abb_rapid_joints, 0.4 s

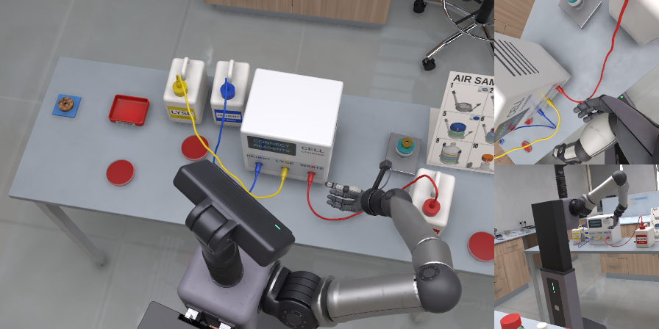R joints 156 55 2 124 -12 -36 75, 393 -111 1061, -1 99 -16, 13 -15 -98, 61, tips 13 3 104, 18 76 106, 4 76 105, -11 77 103. Torso joints 845. Base. Camera -214 -244 2538, 36 22 -91, 41 -91 -6
MoveAbsJ [155.8,54.8,2.1,123.6,-11.9,-36.0,75.4], vmax, fine, tool0;
g_MoveTo 60.6;
Set_thumb [12.5,2.9,104.3];
Set_index [17.9,76.0,105.6];
Set_middle [3.5,76.1,105.3];
Set_ring [-10.7,76.6,102.6];
Set_torso [845.3];
Set_base [0.0,0.0,0.0];

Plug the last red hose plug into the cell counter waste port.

MoveAbsJ [164.2,53.8,-1.6,124.9,-10.8,-40.2,77.2], vmax, fine, tool0;
g_MoveTo 79.0;
Set_thumb [12.5,-5.8,104.3];
Set_index [17.9,85.6,105.7];
Set_middle [3.5,84.8,105.3];
Set_ring [-10.7,85.2,102.5];
Set_base [-0.1,0.0,0.0];
